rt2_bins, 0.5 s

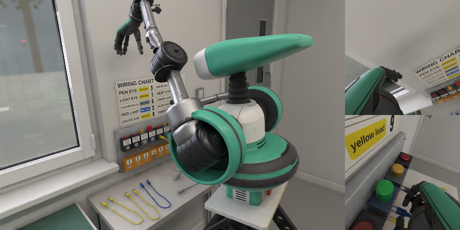R 532 -401 197, 38 7 -92, -18 -97 -14, 12, tips 18 27 107, 18 64 108, 7 44 65, -10 42 58, -22 41 52. L 515 -20 690, 3 0 -100, -100 0 -3, 96, tips 15 12 123, 21 -106 124, 4 -106 125, -13 -107 122, -28 -104 102. Base. Camera -227 649 666, 60 -75 -27, -79 -61 -5

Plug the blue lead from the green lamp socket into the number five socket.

0 128 128 128 128 128 128 228 128 130 129 128 128 128 127 128 131 128 127 132 128 127 131 128 128 128 128 128 128 0 128 128 128 128 128 128 128 128 128 128 128 128 128 128 128 128 128 128
